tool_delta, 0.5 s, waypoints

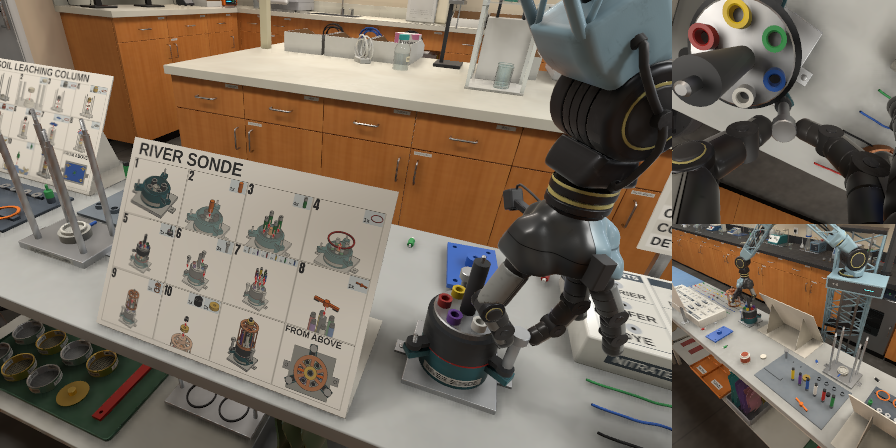R 250 347 347, 0 100 0, 99 0 14, 19, tips 0 -22 175, 30 101 174, 0 20 178, -30 103 173. Base. Camera 480, 3 51 86, 100 -6 0

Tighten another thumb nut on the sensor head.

R500499499500500520497i500496501m500500500r500495502 B500500500
